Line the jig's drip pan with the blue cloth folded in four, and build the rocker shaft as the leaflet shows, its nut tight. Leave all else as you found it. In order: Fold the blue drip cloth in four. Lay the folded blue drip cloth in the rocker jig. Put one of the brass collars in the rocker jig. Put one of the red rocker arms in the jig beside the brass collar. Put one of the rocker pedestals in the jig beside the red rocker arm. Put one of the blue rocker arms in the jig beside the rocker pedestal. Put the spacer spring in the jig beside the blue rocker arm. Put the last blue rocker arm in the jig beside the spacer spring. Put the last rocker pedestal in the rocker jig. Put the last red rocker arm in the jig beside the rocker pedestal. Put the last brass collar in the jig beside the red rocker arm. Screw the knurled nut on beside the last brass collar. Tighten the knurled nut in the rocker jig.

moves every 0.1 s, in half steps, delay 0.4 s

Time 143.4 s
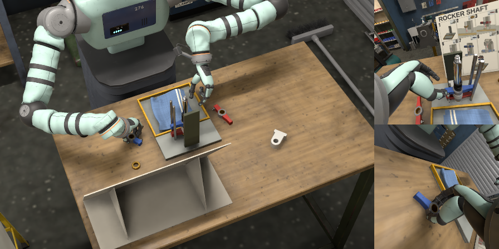C552 R449879535500600499561501579023t513521604i518558605m504556605e372854541 L503847547461584463431500573015t513480604i513441605m505464562e567813619

Rt501511498
hold
R499490502i499492498
R499478502
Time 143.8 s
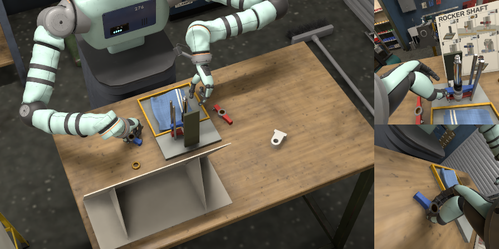C552 R449879535500600499561501579023t513521604i518558606m503555605e372854541 L503847547461584463431500573015t513480604i513441605m505464562e567813619

R499472502
R499472502t502512497
R499478502
R499488502t502513496i499490497m500496498
